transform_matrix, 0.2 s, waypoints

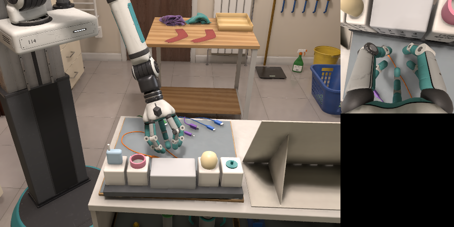R 677 129 924, 54 -11 -83, -84 -4 -54, 51, tips 0 -33 147, 32 -10 147, 20 27 147, -20 27 147, -32 -11 147. Base. Camera 1299 -414 1560, -64 56 -53, 67 75 0
matrix: -0.022 -0.841 0.541 0.677 -0.993 -0.043 -0.107 0.129 0.113 -0.540 -0.834 0.924; gripper: 0.051; thumb: 0.000 -0.033 0.147; index: 0.032 -0.010 0.147; middle: 0.020 0.027 0.147; ring: -0.020 0.027 0.147; little: -0.032 -0.011 0.147
base: 0.000 0.000 0.000

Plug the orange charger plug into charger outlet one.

matrix: 0.248 -0.782 0.572 0.690 -0.935 -0.348 -0.071 0.136 0.255 -0.517 -0.817 0.926; gripper: 0.050; index: 0.030 -0.010 0.147; middle: 0.020 0.027 0.146; ring: -0.020 0.026 0.147; little: -0.031 -0.010 0.147
